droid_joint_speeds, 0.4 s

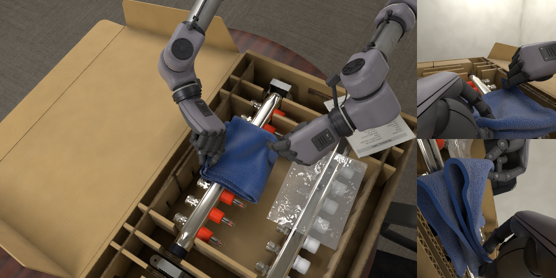R joints 45 -5 34 60 -49 -130, 713 -56 127, 69 16 -70, -3 98 20, 0, tips 14 47 123, 22 65 126, 5 45 63, -12 43 56, -28 40 51. L joints 18 -7 78 38 -53 -9, 601 67 136, 6 -64 -77, -98 12 -18, 0, tips 10 -44 123, 22 -59 125, 5 -45 63, -12 -43 56, -28 -40 51. Torso joints 539. Base. Camera 974 193 883, -36 -31 -88, -53 84 -8

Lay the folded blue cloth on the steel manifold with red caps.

[-0.03, 0.00, 0.07, -0.04, -0.02, 0.05, 0.94, -0.003, -0.070, 0.011, 0.002, 0.034, 0.008, 0.000, 0.002, 0.018, 0.000, 0.000, 0.018, -0.001, -0.003, 0.010, 0.00, 0.00, 0.00, 0.00, 0.00, 0.00, 1.00, 0.000, 0.000, 0.000, 0.000, 0.000, 0.000, 0.000, 0.000, 0.000, 0.000, 0.000, 0.000, 0.000, 0.000, 0.000, 0.000, 0.000, 0.000, 0.000]
